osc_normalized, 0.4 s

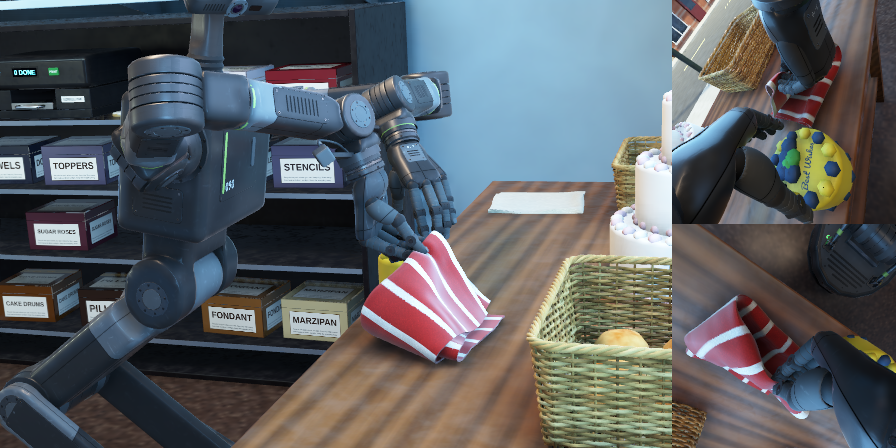R 497 -239 915, 85 -7 -52, -52 9 -85, 0, tips 15 42 124, 22 52 126, 4 49 126, -13 47 122, -27 49 109. L 447 -86 912, 0 1 -100, -67 74 0, 96, tips 15 13 123, 21 -105 124, 4 -107 125, -13 -107 122, -28 -104 102. Camera 900 -1663 1315, -34 91 -23, 94 33 -6

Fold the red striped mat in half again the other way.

[0.037, -0.014, 0.011, -0.090, -0.032, 0.062, 0.99, 0.000, 0.000, 0.000, 0.000, 0.000, 0.000, 0.000, 0.000, 0.000, 0.000, 0.000, 0.000, 0.000, 0.000, 0.000, 0.000, 0.000, 0.000, 0.000, 0.000, 0.000, -1.00, 0.000, 0.000, 0.000, 0.000, 0.000, 0.000, 0.000, 0.000, 0.000, 0.000, 0.000, 0.000, 0.000, 0.000, 0.000]
